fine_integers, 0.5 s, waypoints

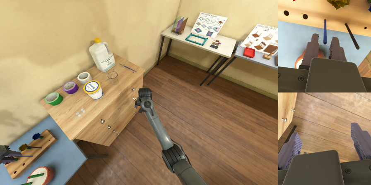R 545 0 904, 0 0 -100, 0 -100 0, 94. L 149 755 909, -2 -2 -100, 88 -48 -1, 24. Base. Camera 230 6 1594, 55 5 -83, 9 -100 0
54521,28,90444,-31416,0,-4,9400,14942,75493,90922,26975,15982,-373,2354,0,0,0

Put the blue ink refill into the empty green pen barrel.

54526,16,90426,-31416,0,-4,9400,14977,75505,91439,26991,15975,-350,0,-2,1,3
